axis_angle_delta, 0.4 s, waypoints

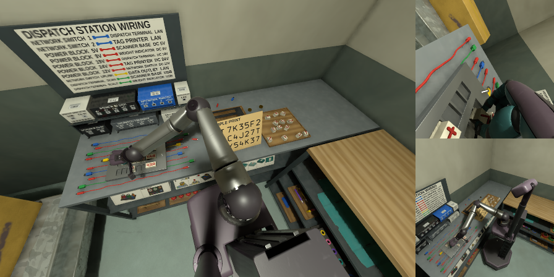R 484 482 44, 42 11 -90, 10 98 17, 8, tips 15 31 124, 15 62 125, 6 45 63, -10 43 56, -22 42 50. Base. Camera 11 133 772, 53 -18 -83, -32 -95 0

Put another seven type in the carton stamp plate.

position: -0.3 -0.2 -0.7; rotation: -0.70 0.71 -0.01 7.0; gripper: 0.0; thumb: 0.3 1.5 -0.4; index: 0.3 -1.5 -0.5; middle: 0.0 -0.1 0.0; ring: 0.0 -0.1 0.0; little: 0.0 0.0 0.0
base: 0.0 0.0 0.0
